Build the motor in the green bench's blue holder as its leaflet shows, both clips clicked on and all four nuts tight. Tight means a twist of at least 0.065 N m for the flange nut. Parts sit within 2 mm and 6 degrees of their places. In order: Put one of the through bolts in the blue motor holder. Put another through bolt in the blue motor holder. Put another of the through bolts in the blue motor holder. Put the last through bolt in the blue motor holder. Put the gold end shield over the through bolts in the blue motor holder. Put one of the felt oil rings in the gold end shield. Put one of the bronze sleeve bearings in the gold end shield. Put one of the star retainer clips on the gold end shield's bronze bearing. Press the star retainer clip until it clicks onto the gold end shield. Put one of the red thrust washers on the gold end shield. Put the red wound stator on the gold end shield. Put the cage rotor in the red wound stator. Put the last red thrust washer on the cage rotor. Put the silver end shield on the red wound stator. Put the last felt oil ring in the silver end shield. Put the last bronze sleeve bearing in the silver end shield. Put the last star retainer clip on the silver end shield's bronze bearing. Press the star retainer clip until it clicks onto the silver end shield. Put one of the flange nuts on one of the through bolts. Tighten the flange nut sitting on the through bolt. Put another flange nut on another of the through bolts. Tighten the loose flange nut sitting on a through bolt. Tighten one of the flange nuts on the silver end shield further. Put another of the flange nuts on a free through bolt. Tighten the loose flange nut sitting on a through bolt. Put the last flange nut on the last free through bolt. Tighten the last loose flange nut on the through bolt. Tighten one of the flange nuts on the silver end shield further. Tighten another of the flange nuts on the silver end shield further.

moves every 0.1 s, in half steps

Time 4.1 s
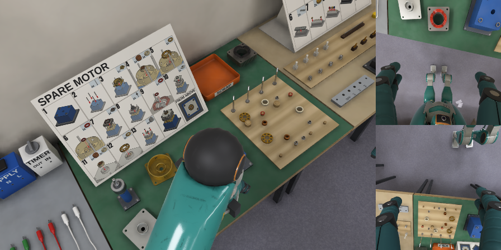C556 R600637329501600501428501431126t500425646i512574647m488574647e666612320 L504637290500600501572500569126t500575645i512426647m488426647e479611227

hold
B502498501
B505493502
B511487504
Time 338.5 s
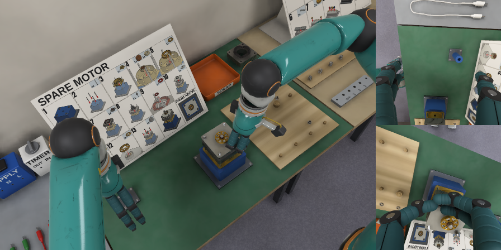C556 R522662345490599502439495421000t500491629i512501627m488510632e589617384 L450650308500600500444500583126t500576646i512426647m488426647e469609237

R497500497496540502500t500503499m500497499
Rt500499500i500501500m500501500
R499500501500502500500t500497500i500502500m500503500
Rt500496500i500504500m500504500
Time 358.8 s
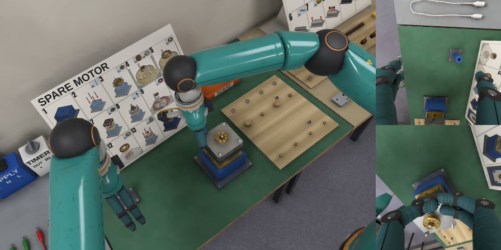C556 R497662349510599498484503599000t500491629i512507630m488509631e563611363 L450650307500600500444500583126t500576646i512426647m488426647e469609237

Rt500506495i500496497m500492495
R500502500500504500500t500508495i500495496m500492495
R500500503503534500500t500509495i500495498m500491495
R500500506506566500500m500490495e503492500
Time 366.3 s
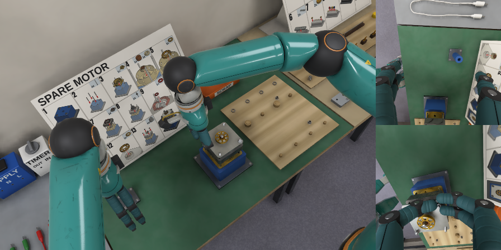C556 R497662348510599498460506591000t500490629i512505628m488509631e563612364 L450650307500600500444500583126t500576646i512426647m488426647e469609237

R500500500500506500500t500509495i500496498m500491495
R500500503503530500500t500509495m500490495
R499500504506554500500
R499500504507566498500t500509494m500489494
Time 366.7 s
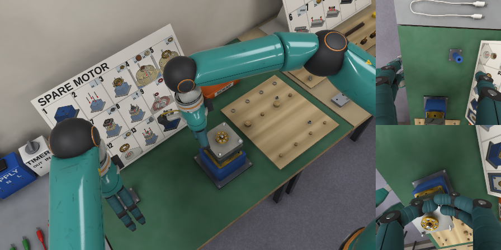C556 R497662349510599498480504598000t500491629i512502627m488510632e563612364 L450650307500600500444500583126t500576646i512426647m488426647e469609237

R500502506507570498500e503490497
R500502506508570500500
R500500506508564500500t500507496m500491495
R502500504503540500500t500502499m500497499
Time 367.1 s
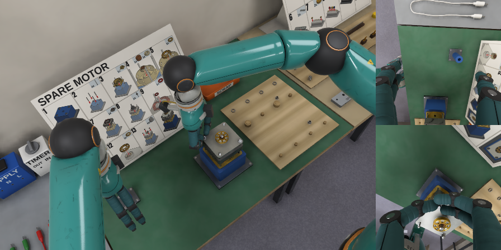C556 R497662349510599499530498595000t500491629i512502627m488510632e564610363 L450650307500600500444500583126t500576646i512426647m488426647e469609237

R501502501500516500500t500499500i500501500m500501500
Rt500497500i500502500m500503500
R501500499t500496500i500504500m500504500
hold
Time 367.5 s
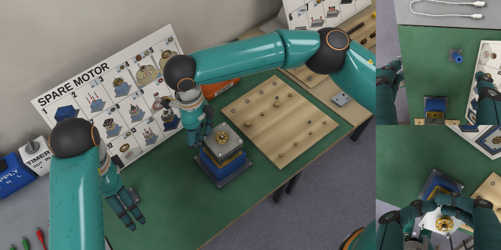C556 R497662350510599498537498593001t500489629i512503627m488512632e564610363 L450650307500600500444500583126t500576646i512426647m488426647e469609237

Ri500505501m500501499
Ri500505502m500499499
Ri500505503
hold
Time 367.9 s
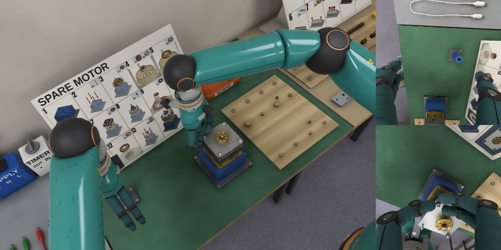C556 R497662350510599498537498593006t500487629i512509629m488512631e564610363 L450650307500600500444500583126t500576646i512426647m488426647e469609237

hold
R501500499496458502500i500502501
R501500496492416500500
R501502496492402500500e497506500
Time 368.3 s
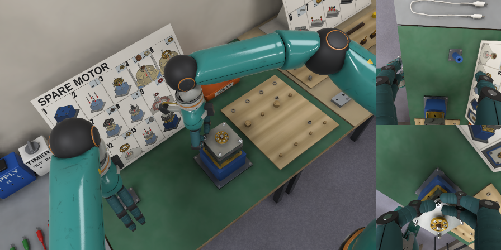C556 R497662349510599498507501600007t500487629i512511630m488512631e564612364 L450650307500600500444500583126t500576646i512426647m488426647e469609237

R500500494490402502500
R501500496490400502500
R501500496490408502500t500504501i500496501m500496500
R500500497494442500500t500505501m500495500
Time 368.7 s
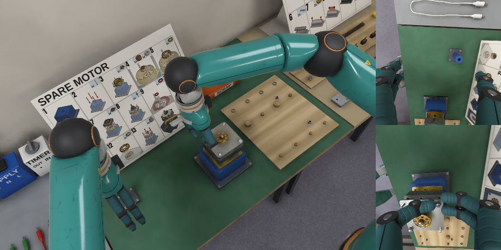C556 R497662348510600498439507579006t500488629i512511631m488511631e563614364 L450650307500600500444500583126t500576646i512426647m488426647e469609237

Rt500505500i500495500m500495500
Rt500499499i500495499m500495499
R499502501500500500500t500503497i500498498m500497498
Rt500507495i500496497m500494496
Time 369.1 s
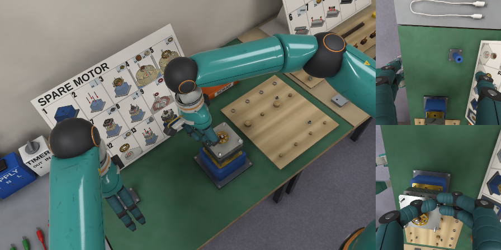C556 R497662348510599498432508573001t500489630i512506630m488508631e563614364 L450650307500600500444500583126t500576646i512426647m488426647e469609237

R500500500500506500500t500511493i500495496m500493495
R499500501503530500500e504490498
R499500504506554500500t500511493i500496498m500491495
R497500506507566498500m500490495
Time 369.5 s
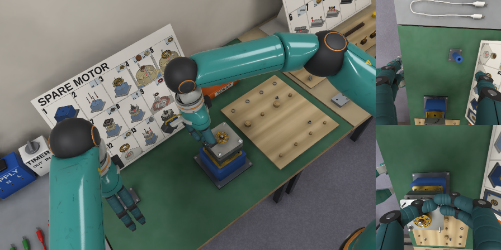C556 R497662348510599498449507586000t500490630i512501627m488509631e563612364 L450650307500600500444500583126t500576646i512426647m488426647e469609237

R497502506507570498500
R497502506507572498500m500489494
R500502506506566500500t500507496i500499500m500492496e501488499
R502500504504540501500t500502499m500497499
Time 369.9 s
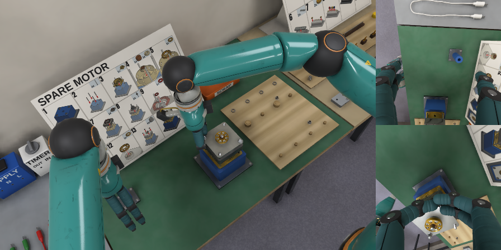C556 R496662349510599498497502600000t500491630i512501627m488510632e563611363 L450650307500600500444500583126t500576646i512426647m488426647e469609237

R503500503503514500500t500498500i500501500m500501500
Rt500497500i500502500m500503500
Rt500496500i500504500m500505500
Rm500503500
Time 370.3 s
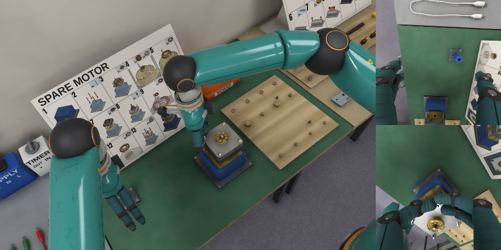C556 R497662350510599499504501600002t500488630i512503627m488512632e564611363 L450650308500600500444500583126t500576646i512426647m488426647e469609237

Ri500506502m500501500
Rt500500499i500506502m500499499
Ri500506502
Ri500504502
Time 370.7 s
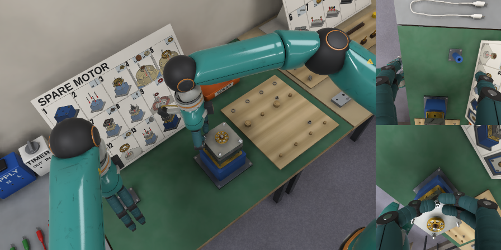C556 R497662350510599499504501600006t500487629i512509629m488512631e564611363 L450650307500600500444500583126t500576646i512426647m488426647e469609237

hold
hold
R500500497494464500500
R500500494492428500500
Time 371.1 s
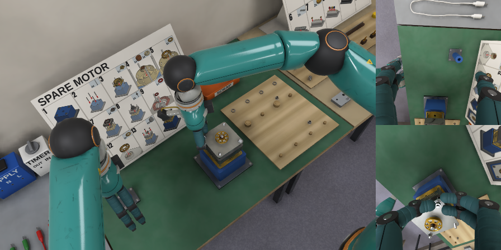C556 R497662349510599498485504599007t500487629i512511630m488512631e564611363 L450650307500600500444500583126t500576646i512426647m488426647e469609237

R500500494492414500500
R500500494492418500500
R500500497494448500500
hold
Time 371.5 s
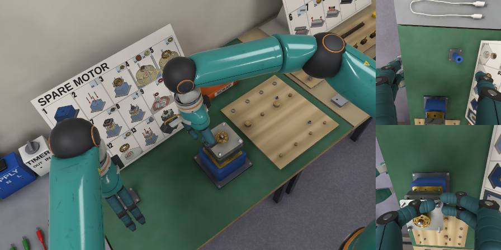C556 R497662348511599498442508581007t500487629i512511630m488512631e563614364 L450650307500600500444500583126t500576646i512426647m488426647e469609237

hold
hold
hold
R503500500t500504500i500496500m500496500
Rt500505500i500495500m500495500
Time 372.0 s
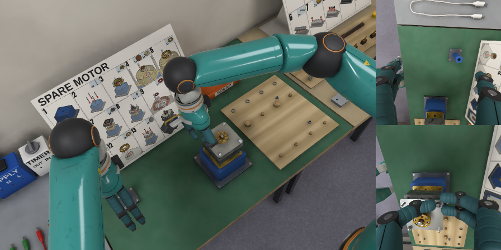C556 R497662348511599498442508581004t500489629i512509631m488510631e563613364 L450650307500600500444500583126t500576646i512426647m488426647e469609237

R500500500500500503500t500505500i500495500m500495500
Rt500499500i500496500m500495500
R499502501500500500500t500506495i500496497m500494496
Rt500513490i500492494m500489492
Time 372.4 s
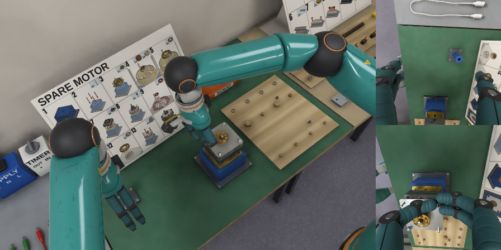C556 R497662348510599498442507581000t500489630i512504629m488508631e563613364 L450650307500600500444500583126t500576646i512426647m488426647e469609237

R500502500500504500500t500519485i500488491m500485489
R499500501503520500500t500518486
R497500503504536498500t500519486i500492496m500482489e504490496
R499500504504544498500
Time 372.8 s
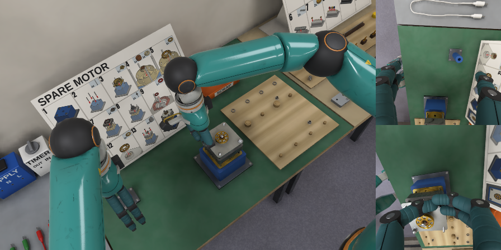C556 R497662348510599498457506590000t500491630i512499626m488510632e563613364 L450651307500600500444500583126t500576646i512426647m488426647e469609237

R499500504503548500500
R499502504504548501500t500519486i500492495m500480488
R499502504506544500500t500515489i500494496m500484491
R499502504504528498500t500505497i500498499m500494498
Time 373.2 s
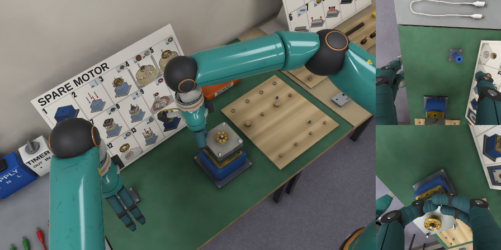C556 R497662349510600498488503599000t500491630i512498627m488510632e564612364 L450650307500600500444500583126t500576646i512426647m488426647e469609237

Rt500499500i500501500m500501500
Rt500497500i500503500m500502500
Rt500496500i500504500m500504500
Ri500509501m500503499
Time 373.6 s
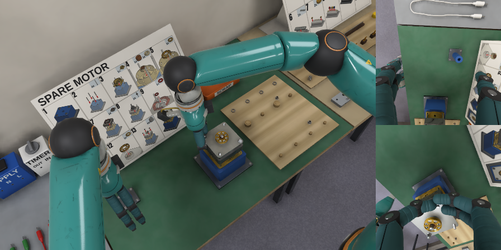C556 R497662349510599499490502600001t500488630i512501627m488512632e563612364 L450650308500600500444500583126t500576646i512426647m488426647e469609237

Ri500509503m500501499
Ri500508503m500499499
Rt500500499i500505502
hold
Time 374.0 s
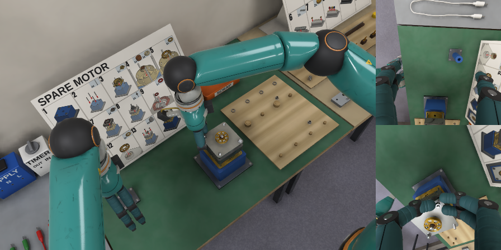C556 R497662349510599499490502599007t500487629i512511630m488512631e563612364 L450650307500600500444500583126t500576646i512426647m488426647e469609237

hold
hold
R500500500497498500500
R500498500497496500500
hold
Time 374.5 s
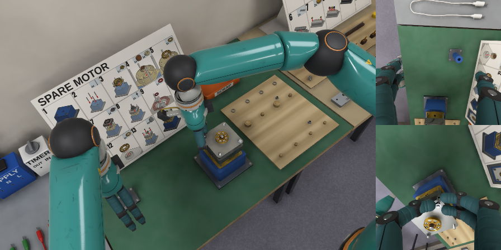C556 R497662349510599497489504599007t500487629i512511630m488512631e564612364 L450650308500600500444500583126t500576646i512426647m488426647e469609237

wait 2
Rt500505500i500495500m500494499
hold
Rt500505500
Rt500500499i500501500m500499499
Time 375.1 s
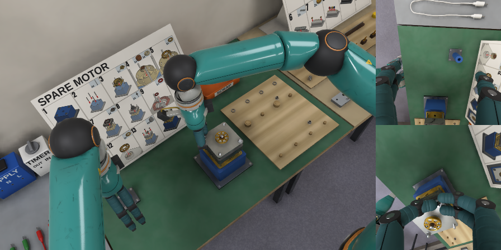C556 R497662349510599498488504599001t500490630i512507630m488509631e563612364 L450650307500600500444500583126t500576646i512426647m488426647e469609237

R500502500t500507495i500496497m500494496
Rt500513490i500491494m500488492
Rt500518486i500487491m500484490
Ri500490494
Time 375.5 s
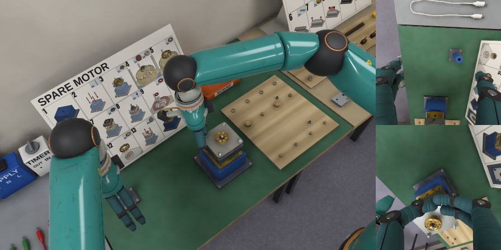C556 R497662349510599498488504599000t500491630i512500626m488510631e563612364 L450650307500600500444500583126t500576646i512426647m488426647e469609237

R500502503501510499500t500518486i500493496m500482489
R500502503503528500500m500481489
R500502503506542500500t500519486i500493496
R502502504506546500500e503492500
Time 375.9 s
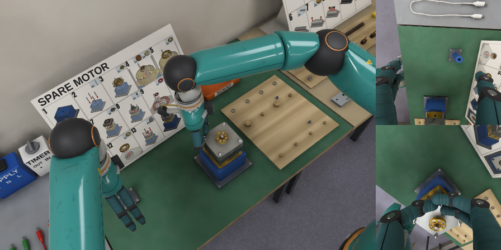C556 R497662349510599498510501599000t500491630i512499626m488510631e563612364 L450650307500600500444500583126t500576646i512426647m488426647e469609237

R502502504504548498500
R502502504504548498500i500493495m500479487
R502502504503538500500t500510493i500496497m500489494
Rt500499500i500500499m500499500
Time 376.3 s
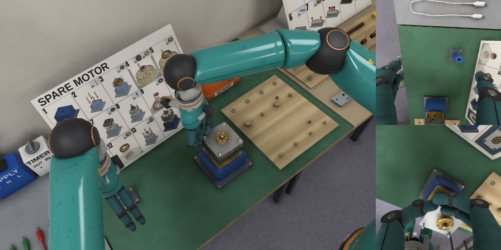C556 R497662350510599498539498592000t500491630i512499627m488510632e564610363 L450650307500600500444500583126t500576646i512426647m488426647e469609237

Rt500498500i500502500m500501500
Rt500497500i500503500m500503500
Rt500496500i500507501m500505500
Ri500509502m500501499
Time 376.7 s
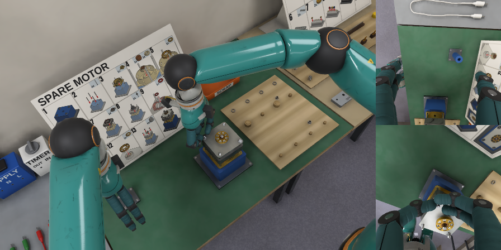C556 R497662350510599498539498592003t500488630i512503627m488513632e564611364 L450650308500600500444500583126t500576646i512426647m488426647e469609237

R500500500t500499499i500508503
Ri500506503
hold
hold
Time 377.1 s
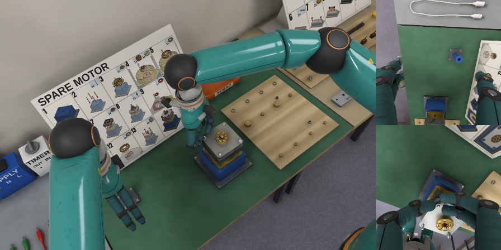C556 R497662350510599498539498592007t500487629i512510630m488512631e564611364 L450650307500600500444500583126t500576646i512426647m488426647e469609237

R500500497497464500500
R500500497494426500500e499502499
R500500494492412500500
R500498494492410500500
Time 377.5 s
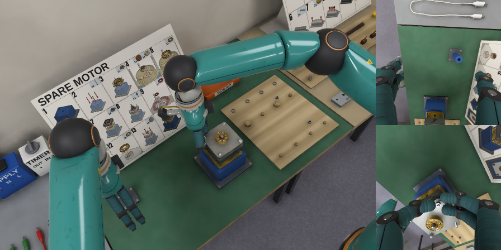C556 R497662349510599498488503599007t500487629i512511630m488512631e564611364 L450650307500600500444500583126t500576646i512426647m488426647e469609237

R500502494492410500500
R500500494492416500500e497508500
R500500497494448500500
R500500500497482500500
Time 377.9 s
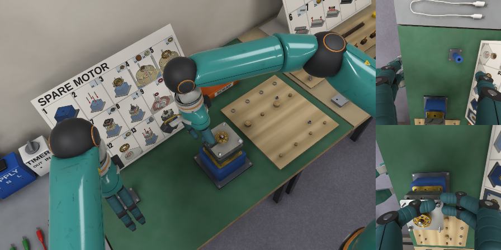C556 R497662348510599498443507582007t500487629i512511630m488512631e563613364 L450650307500600500444500583126t500576646i512426647m488426647e469609237

hold
R500500500
Rt500504500i500496500m500495499
Rt500505500
Rt500505500i500495500m500495500
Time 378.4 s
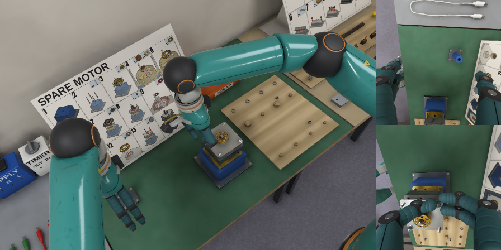C556 R497662348511599498443508582002t500489630i512508630m488509630e563613364 L450650307500600500444500583126t500576646i512426647m488426647e469609237

Rt500500499i500498500m500499500
Rt500506495i500496497m500494496
Rt500513490i500491494m500489492
R500500500500502500500t500518486i500488491m500485490
